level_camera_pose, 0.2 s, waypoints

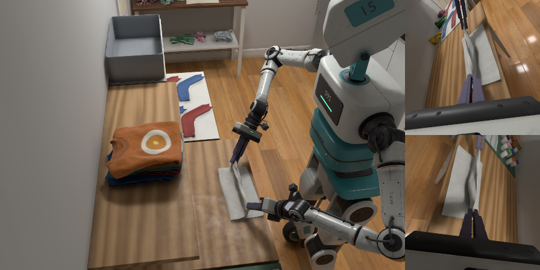R 143 1183 1171, -42 71 -57, -81 -58 -13, 5. L 193 1179 920, -53 63 57, 81 58 12, 4. Base. Camera 2006, 0 66 75, 100 0 0
R536796543458571443419442487005 L548795480447563557581558512004 B500500500

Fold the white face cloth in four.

R538798543454568442423437488004 L551798480443560556577563511001
